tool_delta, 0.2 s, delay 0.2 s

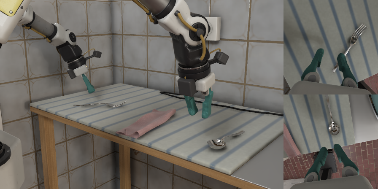R 130 212 697, 19 95 23, 76 1 -65, 17. L -195 262 1159, 40 91 10, 24 0 -97, 36. Camera 320, 0 24 97, 100 1 0

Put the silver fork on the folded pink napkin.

R500500500 L503521509495497513492
